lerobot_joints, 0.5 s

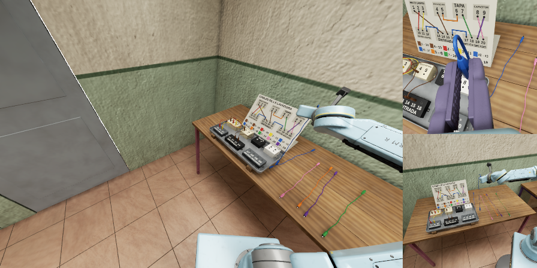R joints 91 56 110 118 82 -73 99, 539 -263 445, 84 -43 -35, -45 -89 0, 9. Torso joints 583. Base. Camera 25 190 740, 76 5 -65, 6 -100 0
{"j1.pos": 91.2, "j2.pos": 56.3, "j3.pos": 110.0, "j4.pos": 118.0, "j5.pos": 81.7, "j6.pos": -72.6, "j7.pos": 99.1, "grip.pos": 12, "t1.pos": 582.9, "forward.pos": 0.0, "left.pos": 0.0, "turn_left.pos": 0.0}

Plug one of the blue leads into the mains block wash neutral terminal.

{"j1.pos": 80.2, "j2.pos": 52.3, "j3.pos": 104.4, "j4.pos": 114.1, "j5.pos": 81.7, "j6.pos": -76.1, "j7.pos": 106.0, "grip.pos": 0, "t1.pos": 583.2, "forward.pos": 0.0, "left.pos": 0.0, "turn_left.pos": 0.0}
